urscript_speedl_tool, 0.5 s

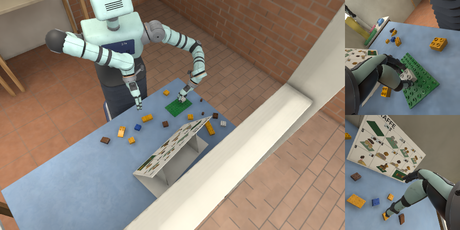R -130 911 684, 0 100 0, 36 0 -93, 81, tips 13 -10 103, 18 89 104, 3 89 105. L 128 1106 861, -1 100 1, 76 0 65, 25, tips 15 -19 104, 21 -56 105, 4 -57 105. Camera 1156, 5 83 55, 100 -6 0

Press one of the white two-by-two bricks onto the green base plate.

speedl(in_tool([0.000, -0.001, 0.000, 0.00, 0.00, 0.00]), a=5) # right
rq_move(0) # right
set_thumb([0.000, 0.000, 0.000]) # right
set_index([0.000, 0.000, 0.000]) # right
set_middle([0.000, 0.000, 0.000]) # right
speedl(in_tool([-0.003, -0.001, 0.020, 0.00, 0.00, -0.01]), a=5) # left
rq_move(223) # left
set_thumb([0.000, 0.000, 0.000]) # left
set_index([0.000, 0.000, 0.000]) # left
set_middle([0.000, 0.000, 0.000]) # left
